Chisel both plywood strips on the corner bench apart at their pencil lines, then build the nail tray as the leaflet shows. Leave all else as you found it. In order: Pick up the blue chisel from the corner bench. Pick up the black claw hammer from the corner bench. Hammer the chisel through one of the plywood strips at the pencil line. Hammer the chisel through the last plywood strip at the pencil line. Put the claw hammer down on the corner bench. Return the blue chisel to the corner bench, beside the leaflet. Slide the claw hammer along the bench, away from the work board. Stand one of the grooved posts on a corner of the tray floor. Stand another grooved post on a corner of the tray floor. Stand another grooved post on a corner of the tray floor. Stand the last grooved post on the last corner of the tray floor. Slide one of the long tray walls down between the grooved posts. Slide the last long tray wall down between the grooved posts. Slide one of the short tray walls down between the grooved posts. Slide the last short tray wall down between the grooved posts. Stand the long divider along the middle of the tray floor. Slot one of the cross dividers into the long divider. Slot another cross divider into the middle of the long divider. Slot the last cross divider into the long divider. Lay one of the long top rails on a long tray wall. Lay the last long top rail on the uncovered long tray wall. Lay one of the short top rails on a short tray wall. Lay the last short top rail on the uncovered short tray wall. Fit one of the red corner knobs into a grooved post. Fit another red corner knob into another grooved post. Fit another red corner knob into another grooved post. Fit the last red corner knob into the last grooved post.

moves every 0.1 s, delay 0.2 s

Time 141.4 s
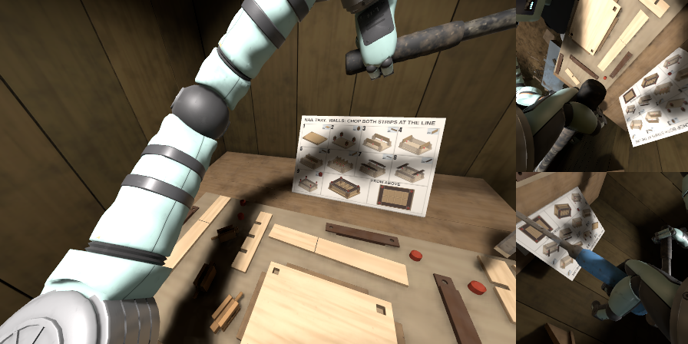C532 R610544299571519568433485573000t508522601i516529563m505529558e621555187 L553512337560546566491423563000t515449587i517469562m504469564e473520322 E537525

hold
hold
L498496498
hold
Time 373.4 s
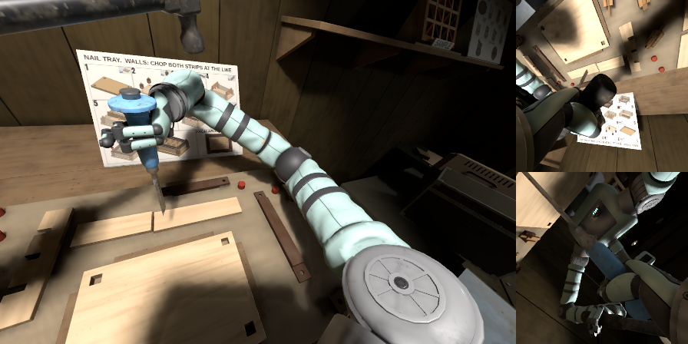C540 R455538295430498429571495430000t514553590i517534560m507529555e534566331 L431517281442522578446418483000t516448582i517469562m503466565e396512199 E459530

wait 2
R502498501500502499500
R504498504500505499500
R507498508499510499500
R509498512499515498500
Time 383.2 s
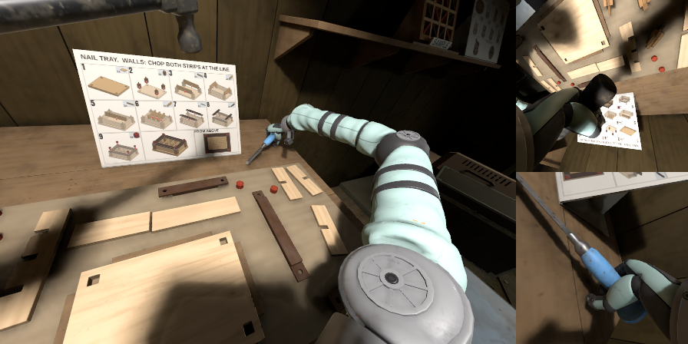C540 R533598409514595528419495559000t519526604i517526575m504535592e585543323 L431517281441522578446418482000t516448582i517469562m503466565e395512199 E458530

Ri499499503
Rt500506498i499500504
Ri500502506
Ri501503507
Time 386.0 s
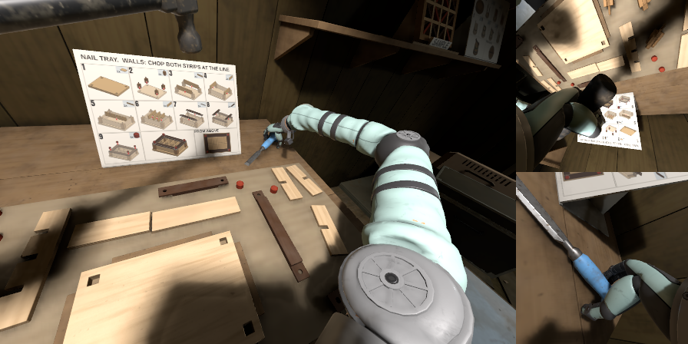C540 R533598409514595528419495559043t517510605i518566606m503566605e585543323 L431517281441522578446418482000t516448582i517469562m503466565e395512199 E458530

Rt499498500i500503500m500503500
Rt498492500i500508499m500508500
Rt498487500i500512500m500513500
Rt498484499i500516499m500515500
Rt499486498i500512499m500515499
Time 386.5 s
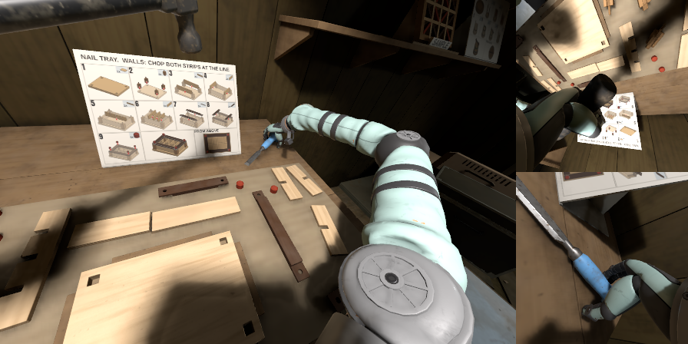C540 R533598409514595528419495559057t514504605i518575606m503574606e585543323 L431517281441522578446418482000t516448582i517469562m503466565e395512199 E458530

hold
Rt500495499i500504499
Rt500498500m500502500
Ri500503499
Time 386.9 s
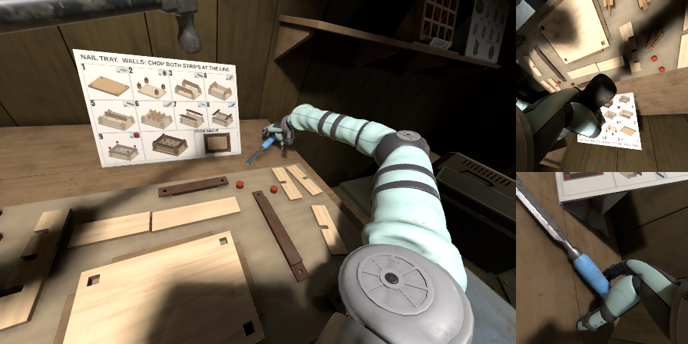C540 R533598409514595528419495559080t513491603i518586605m503588605e585543323 L431517281441522578446418482000t516448582i517469562m503466565e395512199 E458530

Rt500510502i500493501m500495501
Rt500516501i500487501m500489500
Rt500515501i500485501m500488500
Rt500511500i500488500m500488500
Rt500511500i500488500m500488500
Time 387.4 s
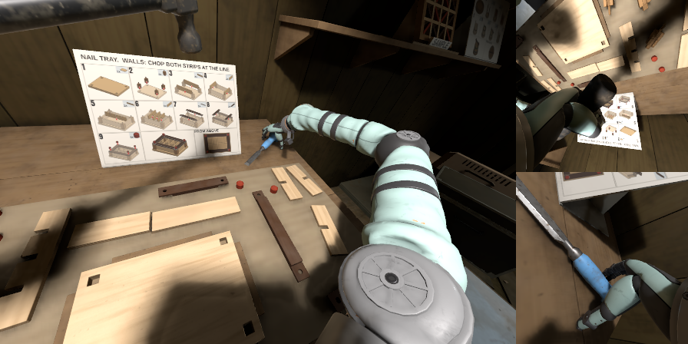C540 R533598409514595528419495559067t513501605i518579605m503582605e585543323 L431517281441522578446418482000t516448582i517469562m503466565e395512199 E458530

Rt500506500i500489500m500488500
Rt500506500i500495500m500489500
Rt500504500i500496500m500495500
Rm500496500
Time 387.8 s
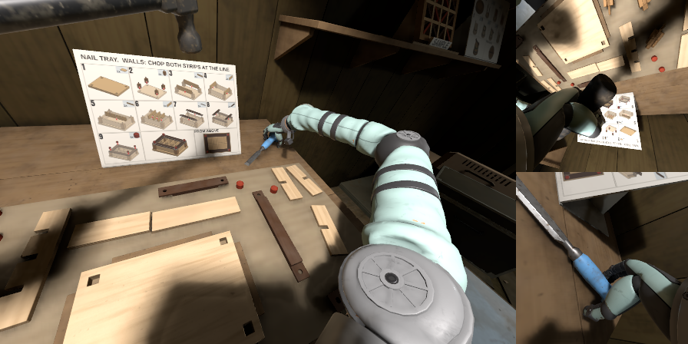C540 R533598409514595528419495559041t513512605i518564605m503566605e585543323 L431517281441522578446418482000t516448582i517469562m503466565e395512199 E458530

Rt499500500m500499500
Rt500506499i500494499m500496499
Rt500501500i500501500m500499500
Rt500501500i500501500
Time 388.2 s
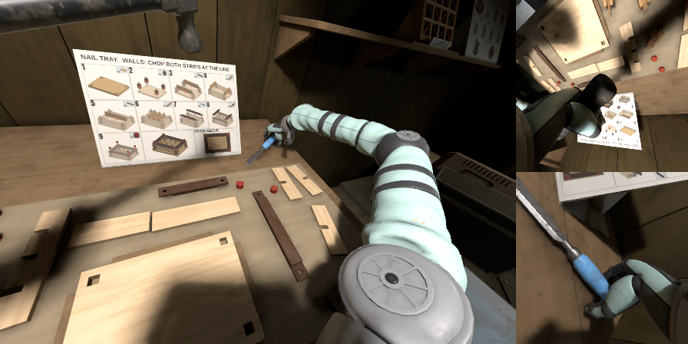C540 R533598409514595528419495559035t513515605i518561605m503563605e585543323 L431517281441522578446418482000t516448582i517469562m503466565e395512199 E458530

hold
R500496498500499501500
R500492498501499502500
R501486497503499503500
R500478496506498505500
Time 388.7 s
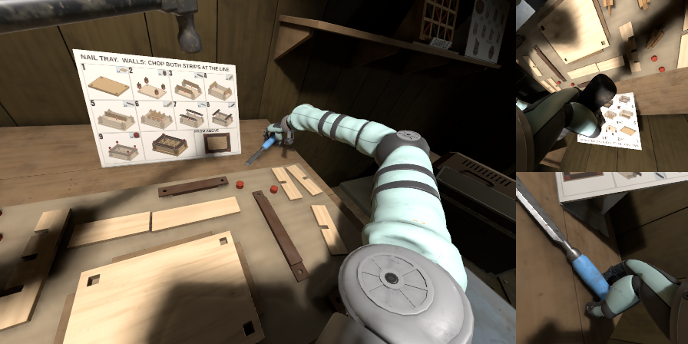C540 R533597409513595528419494558034t513516605i518562605m503563605e585543322 L431517281441522578446418482000t516448582i517469562m503466565e395512199 E458530

R498474493507497505500
R493480487508497500500
R488490482509498493500
R483498478509498488500
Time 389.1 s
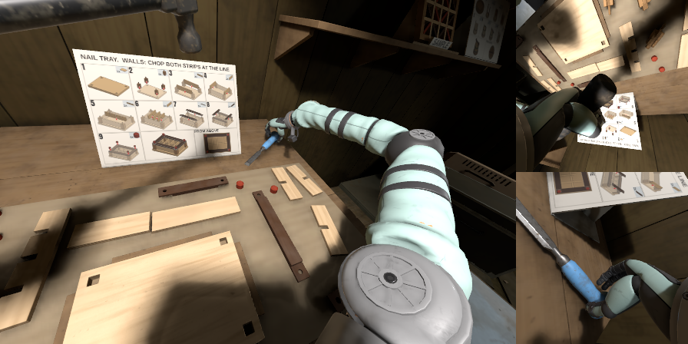C540 R531588406508592539417484554034t513516605i518562605m503563605e590539319 L431517281441522578446418482000t516448582i517469562m503466565e395512199 E458530

R481502476508499486500
R482502476508500486500
R484501479508500487500
R489500484506500490500
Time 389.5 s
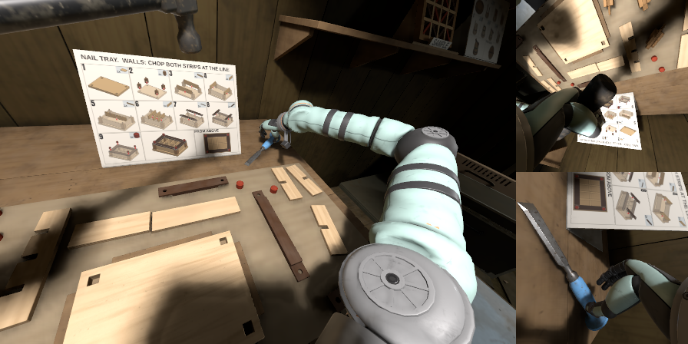C540 R525589399522584549415493551034t513516605i518562605m503563605e590538318 L431517281441522578446418482000t516448582i517469562m503466565e395512199 E458530

R493500490504500494500
R497499495
hold
hold
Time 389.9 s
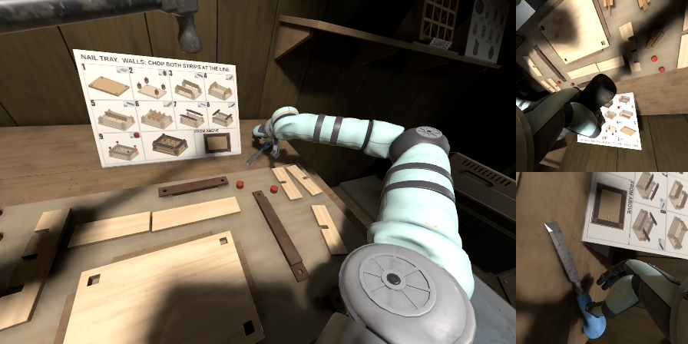C540 R521589394533577555414500551034t513516605i518562605m503563605e588539320 L431517281441522578446418482000t516448582i517469562m503466565e395512199 E458530

R501503498
R502509497
R502511497
R501511498
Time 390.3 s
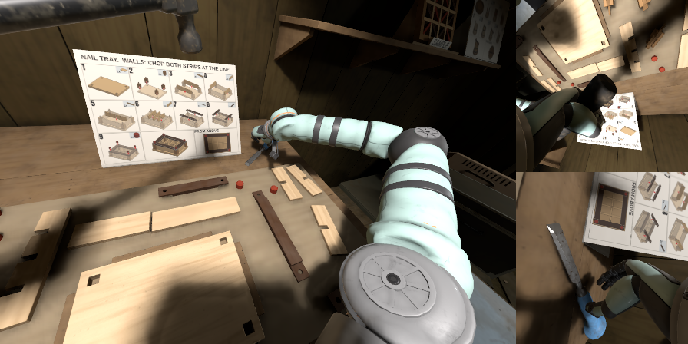C540 R521591393533577555414500551034t513516605i518562605m503563605e588540320 L431517281441522578446418482000t516448582i517469562m503466565e395512199 E458530

R500510498
R500507498
R500503498
hold
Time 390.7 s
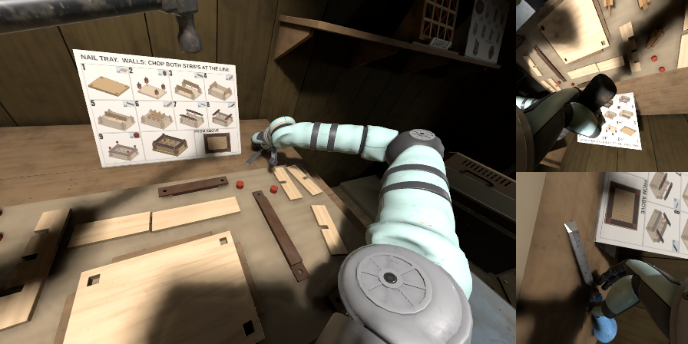C540 R521597393533577555414500551034t513516605i518562605m503563605e588541320 L431517281441522578446418482000t516448582i517469562m503466565e395512199 E458530

hold
hold
Rt500505500i500495500m500495500
hold
Rt500505500i500495500m500494500
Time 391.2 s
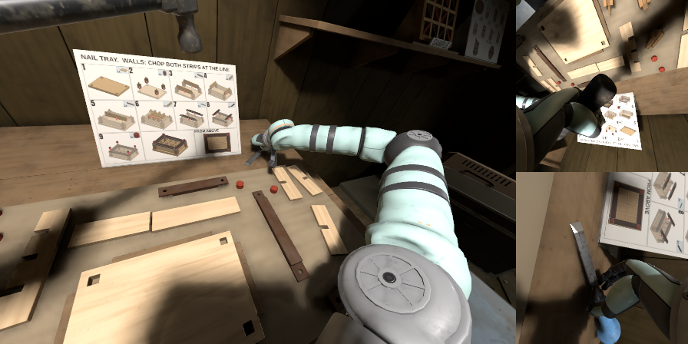C540 R521598393533577555414500551034t513516605i518562605m503563605e588541321 L431517281441522578446418482000t516448582i517469562m503466565e395512199 E458530

Rt500505500i500495500m500494500
Rt500505500i500495500m500494500
Ri500495500m500494500
Rt500504500i500495500m500494500
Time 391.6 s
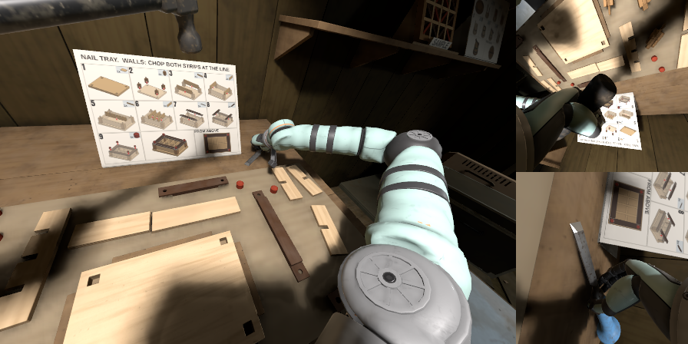C540 R521598393533577555414500551021t513522605i518556605m503555606e588541320 L431517281441522578446418482000t516448582i517469562m503466565e395512199 E458530

Rt500505500i500495500m500499500
Rt500500499i500495500m500500499
Ri500494500
Rt500503499i500498500m500497499
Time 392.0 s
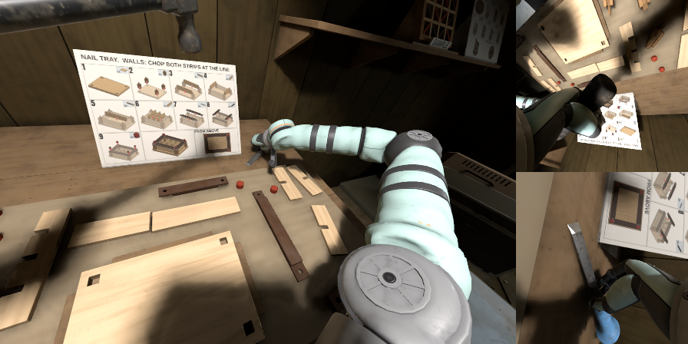C540 R521597393533577555414500551014t513525605i518550606m503553606e588541321 L431517281441522578446418482000t516448582i517469562m503466565e395512199 E458530

Rt501512498i499495498m500495499
Rt502521494i499492496m500493498
Rt502525491i499487494m501492497
Rt502523491m501491496
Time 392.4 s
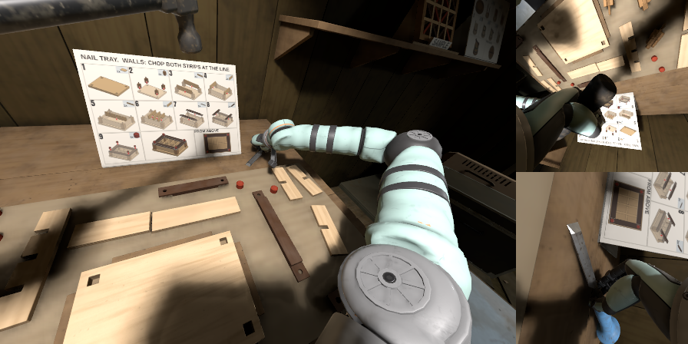C540 R521598393533577555414500551011t513526605i518548606m503552606e588541320 L431517281441522578446418482000t516448582i517469562m503466565e395512199 E458530

Rm501490496
hold
hold
hold
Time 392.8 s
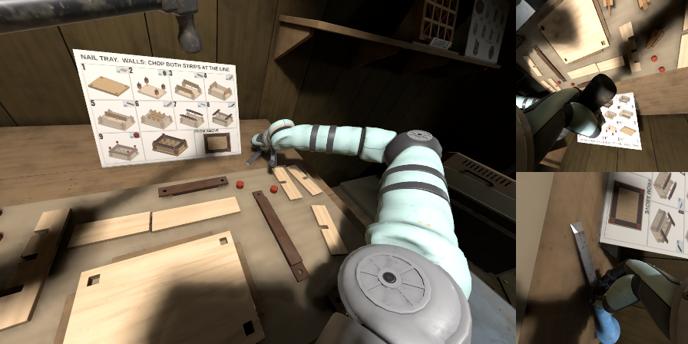C540 R521598393533577555414500551010t513528604i518548605m504552606e588541320 L431517281441522578446418482000t516448582i517469562m503466565e395512199 E458530

R500497501500498500500
R500497504500496500500
R499497508500492500500
R499497512500488500500
R499497514500486500500
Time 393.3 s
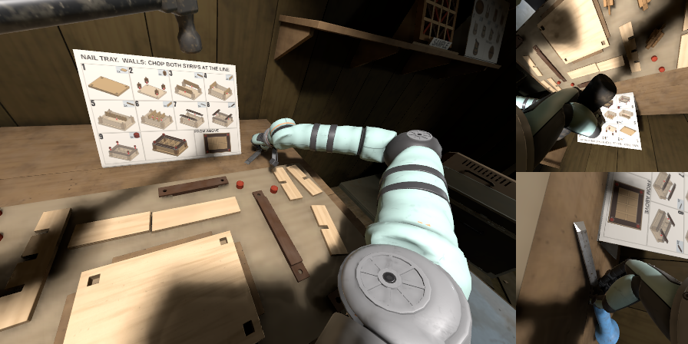C540 R521597396529577557411500545009t514528604i518548605m504552606e588542321 L431517281441522578446418482000t516448582i517469562m503466565e395512199 E458530

R498498515500485500500t499515495i499490496m500492497
R497497516500485500500t499517494i499489495m500492496
R497497516501485500500t500519493i498488495m500491496
R497497516501485500500t500522492i498487494m500490496
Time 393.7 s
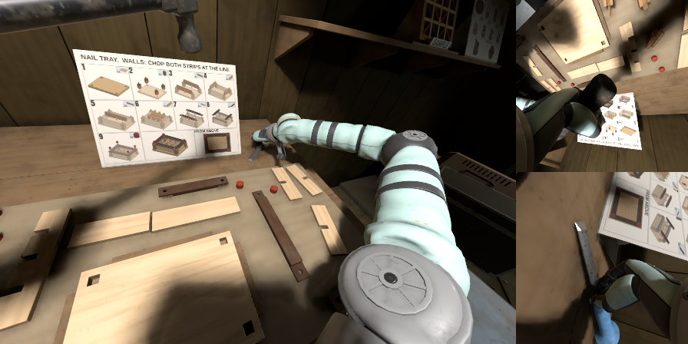C540 R520597404514577562402501522009t514527605i519547605m503552606e586543322 L431517281441522578446418482000t516448582i517469562m503466565e395512199 E458530

R496497515501485500500
R496497515501485500500t500521492m501491496e484514510
R495497515501485500500e480518512
R494496515500485500500
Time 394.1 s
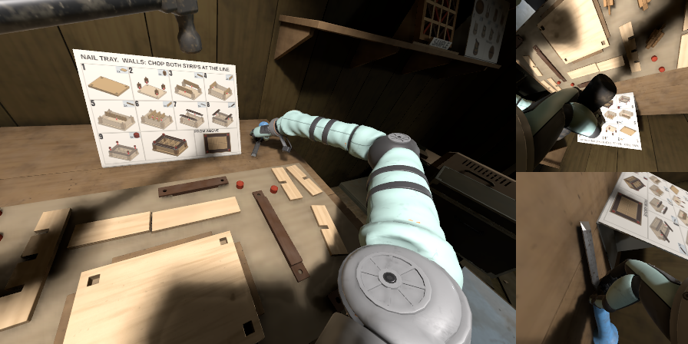C540 R518597411502577564400501503008t514528605i517547605m503551605e581547325 L431517281441522578446418482000t516448582i517469562m503466565e395512199 E458530

R494497515500485500500
R494498514501485500500
R494498512501487500500
R496498508501491500500
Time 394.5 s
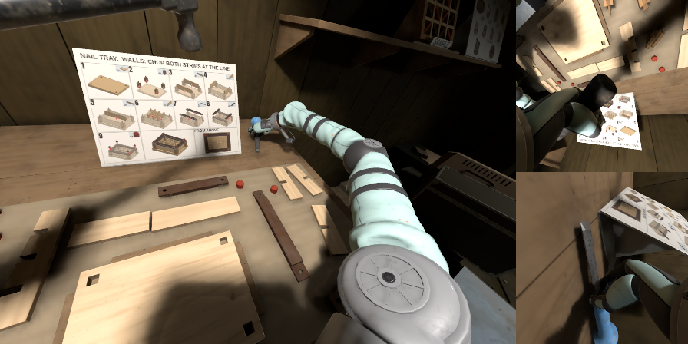C540 R515597418487577562402500479008t514528605i517547605m503551605e570556330 L431516281441522578446418482000t516448582i517469562m503466565e395511199 E458530

R497498503501495500500
R499498500t499521492
Rt497515495i500492497m500493497
R501497497500500499500
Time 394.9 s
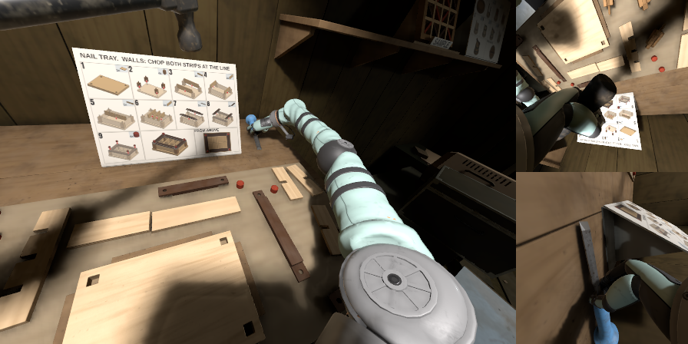C540 R514597421481577561405500470008t514528605i517547605m503551605e558558332 L431516280441522578446418482000t516448582i517469562m503466565e396511199 E458530

hold
R500497497500500500500
hold
hold
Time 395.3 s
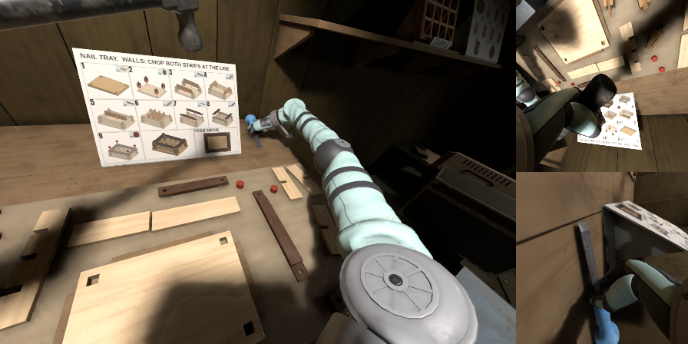C540 R514597422481577561405500470009t513528605i517547605m503551605e557558332 L431516281441522578446418482000t516448582i517469562m503466565e396511199 E458530

hold
R500498496
hold
R500498496e494506500
R500499497e493506499
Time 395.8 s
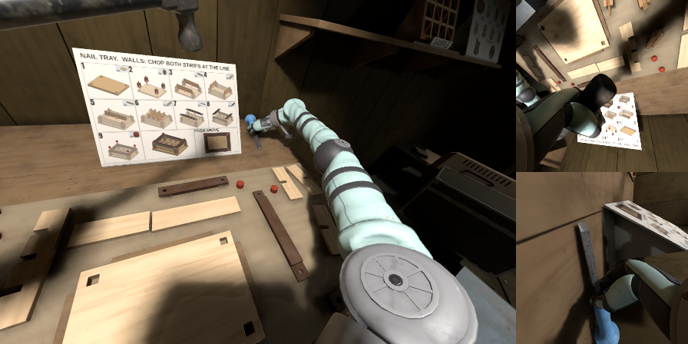C540 R514597422481577561405500470009t513528605i517547605m503551605e557558332 L431516281441522578446418482000t516448582i517469562m503466565e396511199 E458530

R500499497
hold
Rt498516494i500491497m501492496
Rt498515494i500492497
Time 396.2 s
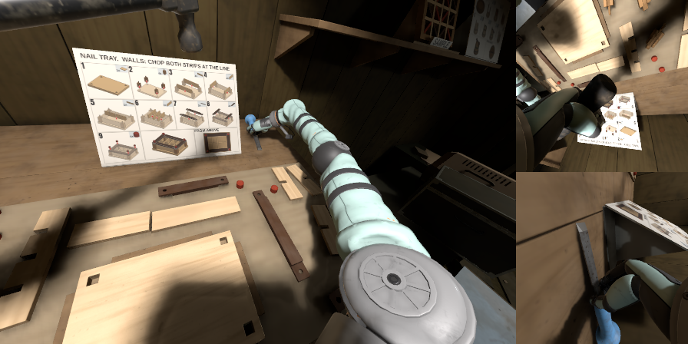C540 R514598422481577561405500470009t513528605i517547605m503551605e557559333 L431516281441522578446418482000t516448582i517469562m503466565e396511199 E458530

hold
Rt498515495
hold
R500497496
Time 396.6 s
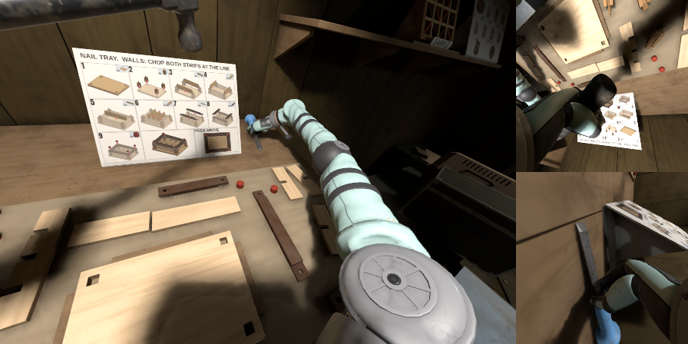C540 R514598422481577561405500470009t512527604i517547605m503551605e557559332 L431516281441522578446418482000t516448582i517469562m503466565e396511199 E458530

R501497495
R501497495
R500497495
hold
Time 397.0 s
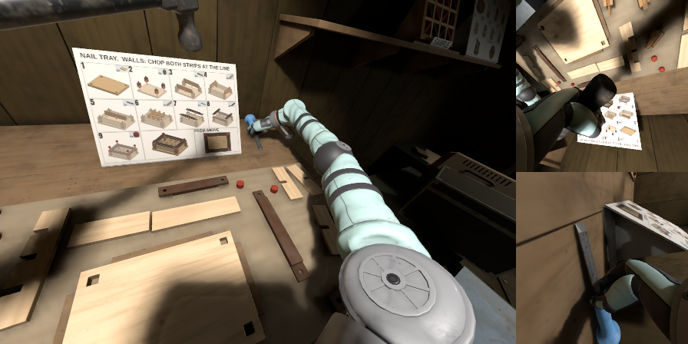C540 R514598421481577561405500470009t512527605i517547605m503551605e558560332 L431516281441522578446418483000t516448582i517469562m503466565e396511199 E458530

hold
Rt499512496i500495498m500494497
Rt500504499i500498499m500498499
Rt500499500i500501500m500501500
Rt500499500i500501500m500501500
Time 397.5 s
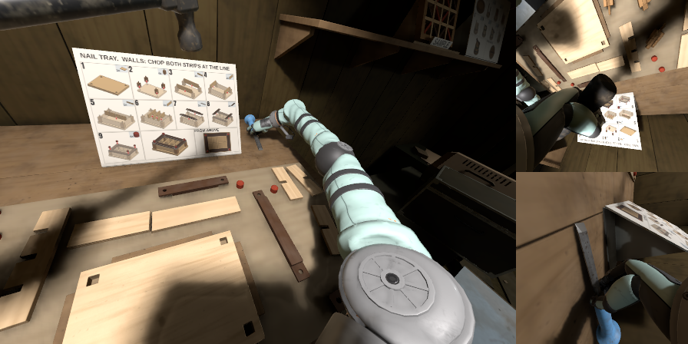C540 R514598421481577561405500470009t512527605i517547605m503551605e559560332 L431516281441522578446418482000t516448582i517469562m503466565e396511199 E458530

Rt500498500i500502500m500502500
Rt499498500i500502500m500502500
Rt499495500i500508500m500505500
Rt500489499i500516500m500510500
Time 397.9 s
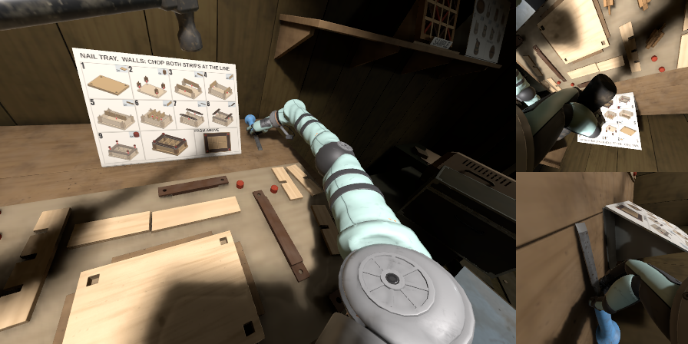C540 R514598421481577561405500470014t513525605i517549605m503553605e559560332 L431516281441522578446418482000t516448582i517469562m503466565e396511199 E458530

Rt500490500i500515500m500510500
Ri500509500
hold
hold
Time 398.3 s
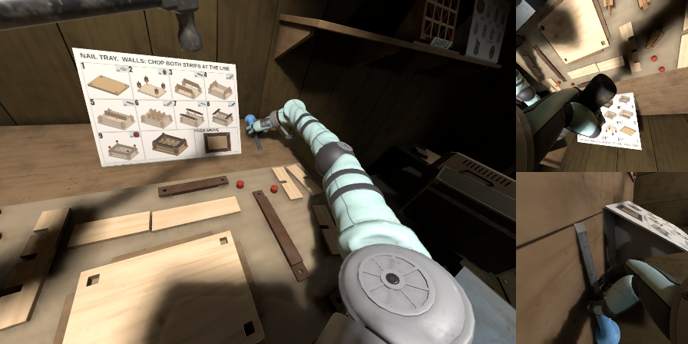C540 R514598421481577561405500470037t512515605i517564605m503564605e559560332 L431516281441522578446418482000t516448582i517469562m503466565e396511199 E458530

Rt501500500
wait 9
R501493496
R501488494
R503480489499500501500
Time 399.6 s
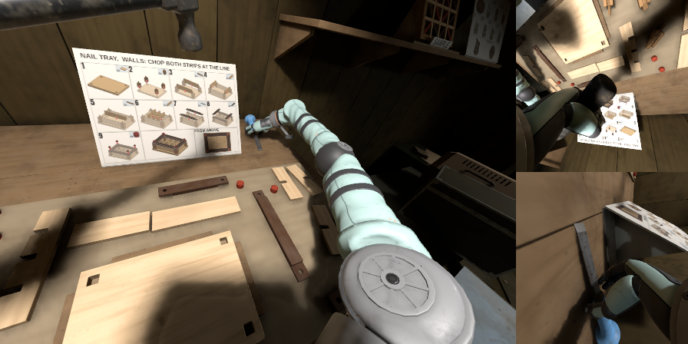C540 R514597421481577561405500470038t513514605i517565605m503564605e559559332 L431516281441522578446418482000t516448582i517469562m503466565e396511199 E458530

R504474484497500501500
R505474477494499503500
R505477470490498506500e522499494
R506481466486497507500e520504492
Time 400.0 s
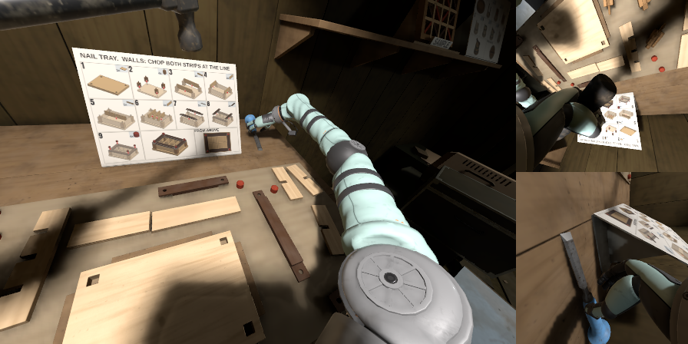C540 R515589416480579559405498470038t513514605i517565605m503565605e569555330 L431516280441522578446418482000t516448582i517469562m503466565e396511199 E458530

R506483464484497507500e518505492
R506483461484497507500e519506492
R506483459484497506500e520507490
R506483457484497504500e518507491
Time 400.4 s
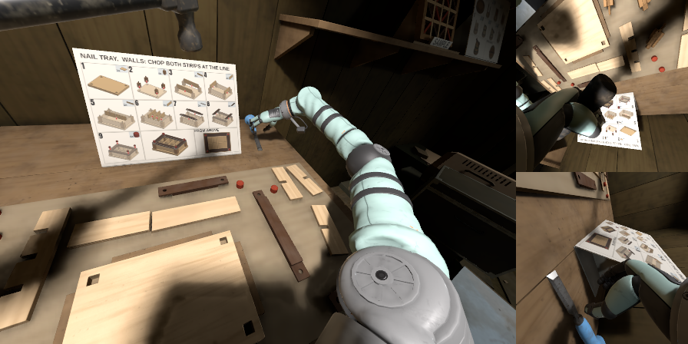C540 R517581399469587539407480469038t513514605i517565605m503565605e580556326 L431517281441522578446418483000t516448582i517469562m503466565e395512199 E458530

R506482455485497502500e518504491
R506481453486496500500e518504489
R506480452487497499500e516504490
R506481452488497497500e515505489
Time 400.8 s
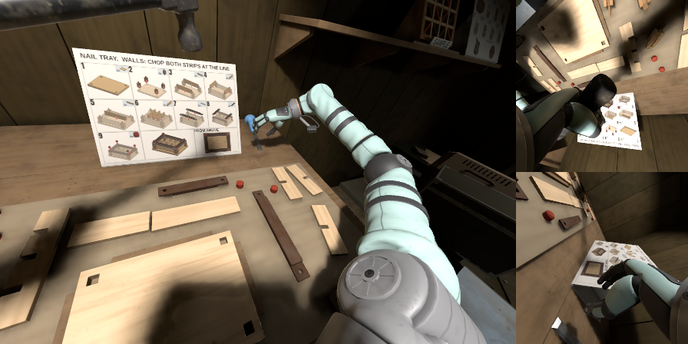C540 R519574380465592518409471471038t513514605i517565605m503565605e590557320 L431516281442522578446418483000t516448582i517469562m503466565e395512199 E458530

R506481452490498494500e513502491
R506481452492499492500e514492490
R505481452493499491500e515483488
R505480451495500489500e513481488 Le498502499
